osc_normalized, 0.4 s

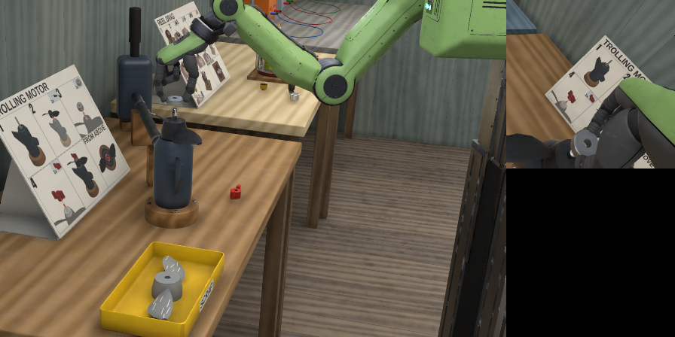R 617 -141 282, -1 0 -100, 100 4 -1, 18, tips 15 24 124, 16 69 125, 7 45 62, -10 43 56. Base. Camera 687 1431 726, -15 -92 -36, -99 13 7

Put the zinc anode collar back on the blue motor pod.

[0.001, 0.000, -0.018, 0.000, 0.000, 0.000, 0.94, 0.003, 0.007, -0.002, 0.000, 0.000, 0.000, 0.000, 0.000, 0.000, 0.000, 0.006, 0.000, 0.000, 0.000, 0.000]
